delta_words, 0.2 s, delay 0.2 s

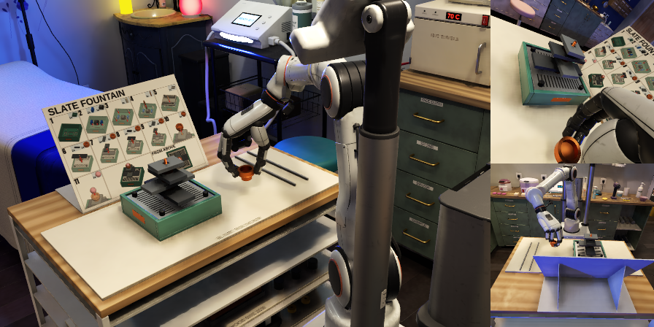R -32 662 1342, 0 100 0, -100 0 4, 36, tips 21 35 176, 34 93 178, 9 92 178, -14 58 82, -30 58 74. Base. Camera 740, -2 43 90, 100 5 0

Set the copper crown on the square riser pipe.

R left 28 up 67 near 15 tipnear 1 ccw 14 close 15t502525494i498487497m500487496r499502498l500501498
